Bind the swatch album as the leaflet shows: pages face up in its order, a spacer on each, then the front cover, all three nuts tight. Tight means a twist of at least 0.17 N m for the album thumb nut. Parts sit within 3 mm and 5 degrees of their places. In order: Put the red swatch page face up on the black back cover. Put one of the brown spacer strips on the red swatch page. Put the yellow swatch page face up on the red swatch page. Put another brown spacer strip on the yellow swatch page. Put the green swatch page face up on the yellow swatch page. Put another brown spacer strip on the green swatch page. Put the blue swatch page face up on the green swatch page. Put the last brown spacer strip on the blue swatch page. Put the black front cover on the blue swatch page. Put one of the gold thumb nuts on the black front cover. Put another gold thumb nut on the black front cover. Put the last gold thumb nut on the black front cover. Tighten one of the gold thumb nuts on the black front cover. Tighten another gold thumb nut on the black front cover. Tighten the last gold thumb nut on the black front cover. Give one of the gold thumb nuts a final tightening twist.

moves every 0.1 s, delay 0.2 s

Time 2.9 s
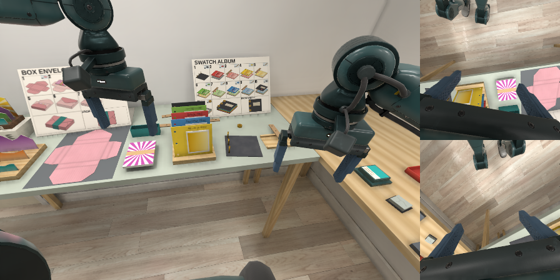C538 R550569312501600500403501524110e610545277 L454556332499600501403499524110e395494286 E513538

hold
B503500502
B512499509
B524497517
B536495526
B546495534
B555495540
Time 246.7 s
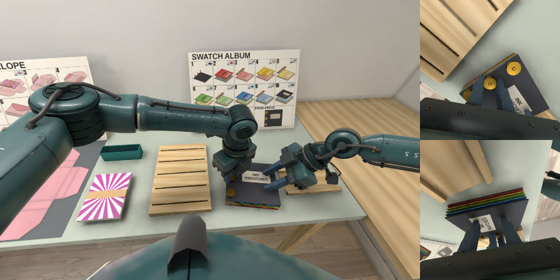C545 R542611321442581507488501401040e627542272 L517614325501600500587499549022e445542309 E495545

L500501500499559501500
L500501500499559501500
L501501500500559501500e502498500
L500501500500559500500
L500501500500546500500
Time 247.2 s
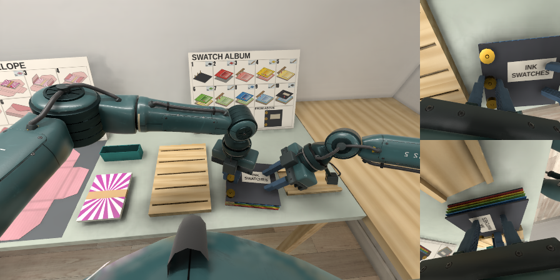C545 R542612321442581507488501401040e627542272 L517614324500600499580500440022e445542309 E495545

L500501500500523500500
L501501500500507500500
hold
hold
L501501500500500500515
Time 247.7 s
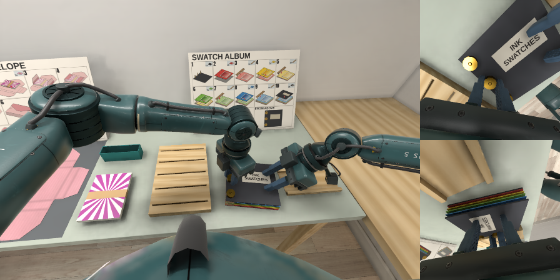C545 R542612321442581507488501401040e627542272 L517614324500600500548500412022e445542309 E495545

L500501500500500500510
hold
L500500501
L500500501500487500500
L500500501500464500500e500498500
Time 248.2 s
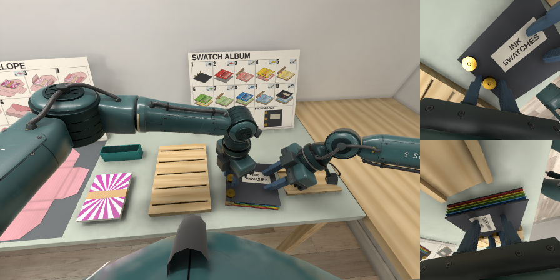C545 R542612321442581507488501401040e627542272 L517614323500600499548500412032e444542309 E495545

L500500500500448500500
L500500501500442500500e500499500
L500500501500441500500
L500500501500441500500e500500500
L501500501500441500500
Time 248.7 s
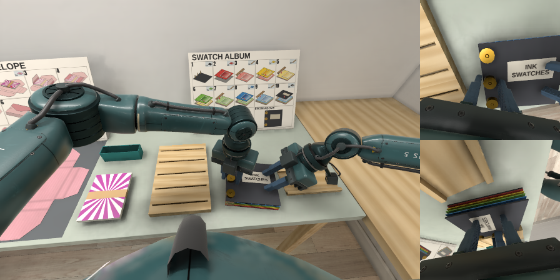C545 R542612321442581507488501401040e627542272 L517614324500600499595500468032e445542309 E495545

L501501501500442500500e501499500
L500501500500442500500
L500500500500441500500
L500500500500441500500e500500500
L500500501500441500500
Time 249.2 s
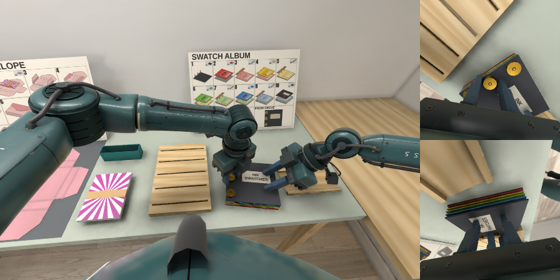C545 R542611321442581507488501401040e627542272 L516614325501600500567499575032e445542309 E495545

L500500501500441500500
L500501500500442500500e500499500
L500501500500442500500
L500500500500442500500
L500500501500441500500
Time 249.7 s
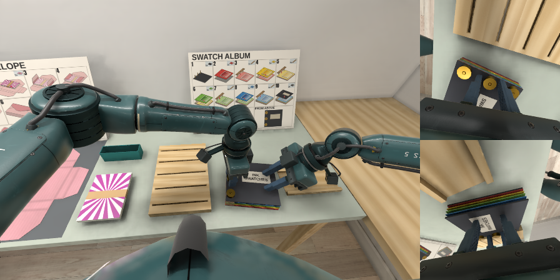C545 R542612321442581507488501401040e627542272 L516614325500600501478499598032e444542309 E495545

L500500501500441500500e500501500
L501500500501441500500
L501500500501441500500
L500501500500442500500e500500500
L500501501500442499500
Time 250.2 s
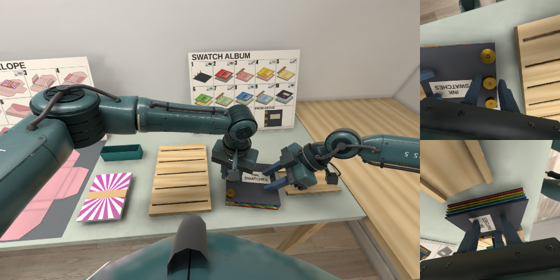C545 R542612321442581507488501401040e627542272 L515614324499600502404498528032e444543309 E495545

L500500501500441499500
L500500500500441500500e501501500
L500500501500441500500
L501500501500441500500
L500501500500454500468e500500500
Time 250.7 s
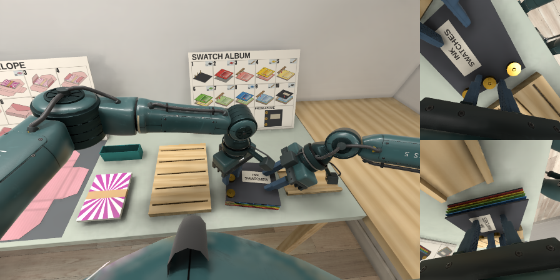C545 R542612321442581507488501401040e627542272 L516614323498600500428499431032e444544309 E495545

L500501500500476500500
hold
hold
hold
hold
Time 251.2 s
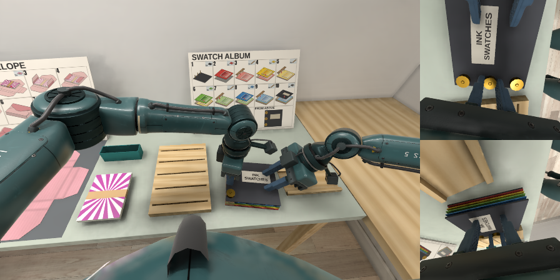C545 R542612321442581507488501401040e627542272 L516614323499600500473499404022e444544309 E495545

L500500500500512500500
L500500501500533500500
L500500501500549500500
L500500501500554500500e500499500
L500500501500555500500
L500501501500555500500e500497500
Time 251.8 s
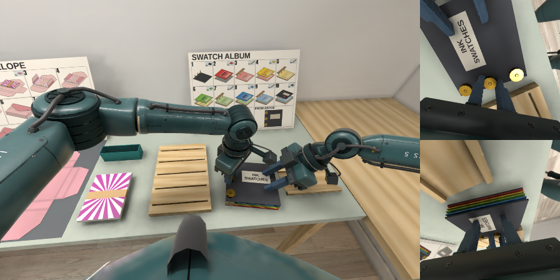C545 R542612321442581507488501401040e627542272 L516614323499600500430499429022e444544309 E495545

L500501501500555501500
L500501501500555501500
L500501501500554501500
L500500500499555501500e500498500
L500500500500555501500
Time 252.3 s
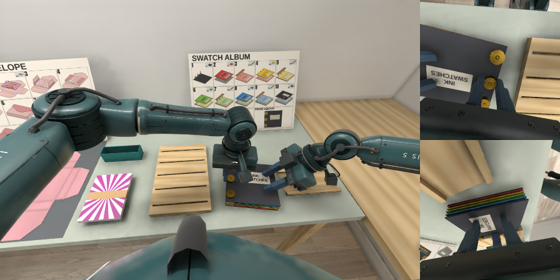C545 R542612321442581507488501401040e627542272 L515615324499600502402499519022e444544309 E495545

L500500500500555501500e500497500
L500500500500555501500
L500500500500555501500
L500500500500555501500e501498500
L500500500500554501500
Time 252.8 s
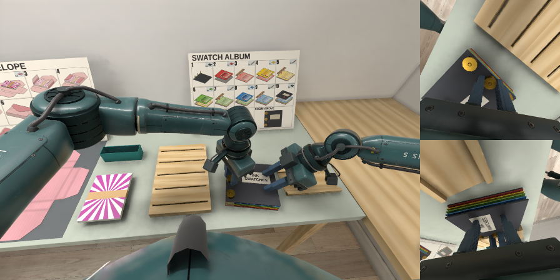C545 R542612321442581507488501401040e627542272 L516615325500600502462499592022e444543309 E495545

L500500500500543501500
L500500500500523501500
hold
hold
hold
